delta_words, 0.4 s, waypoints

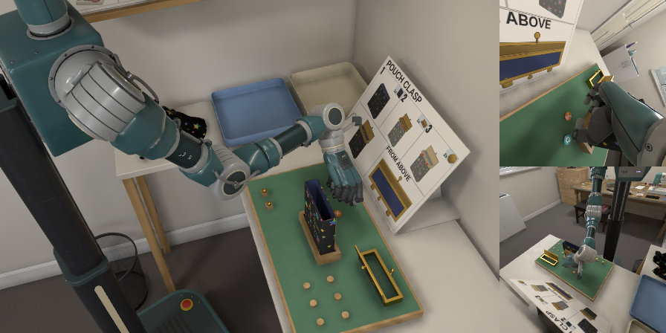R 154 978 809, -20 97 -13, 56 0 -83, 19, tips 17 23 107, 17 71 108, 7 44 74, -10 40 66, -21 39 60. Base. Camera 1066, -6 72 69, 100 9 0

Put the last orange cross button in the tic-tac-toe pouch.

R left 13 down 64 near 7 tipnear 1 cw 2 tipleft 2 close 1t500500500i500500500m500500499r500500500l500500500 B500500500
